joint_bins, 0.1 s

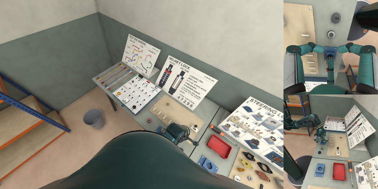R joints 45 -10 126 -16 -79 -156, 263 -224 92, 1 1 -100, -33 94 1, 41, tips 0 -29 136, 25 14 136, -25 14 136. Torso joints 749. Base. Camera 101 -2 833, 57 -1 -82, -2 -100 0

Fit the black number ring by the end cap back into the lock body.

129 127 118 123 137 136 70 128 128 128 128 128 128 128 128 128 128 128 128 128
